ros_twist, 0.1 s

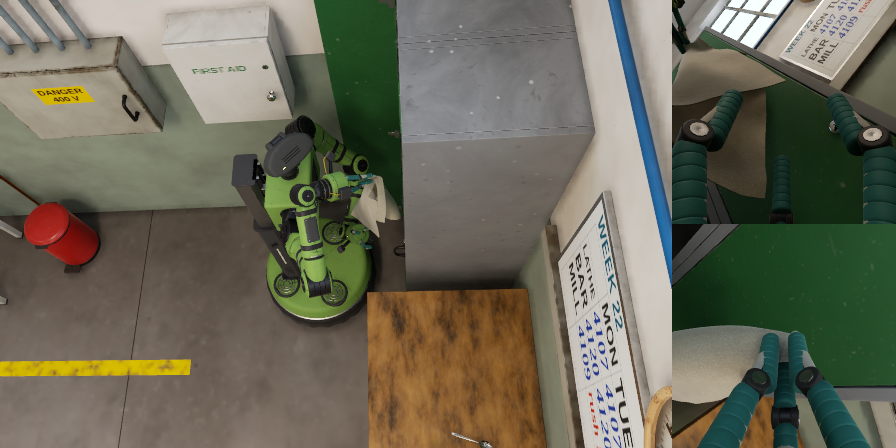R 342 -139 534, 82 41 -41, 36 19 91, 8. L 312 -160 96, 41 -42 81, 13 -85 -50, 70. Camera 445 -985 2159, -11 39 -91, 99 1 -12

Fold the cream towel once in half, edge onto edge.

right_twist: {linear: {x: 0.000, y: 0.000, z: 0.000}, angular: {x: 0.00, y: 0.00, z: 0.00}}
right_gripper: {position: 0.005}
left_twist: {linear: {x: 0.018, y: -0.016, z: 0.134}, angular: {x: -0.23, y: -0.29, z: 0.00}}
left_gripper: {position: 0.070}
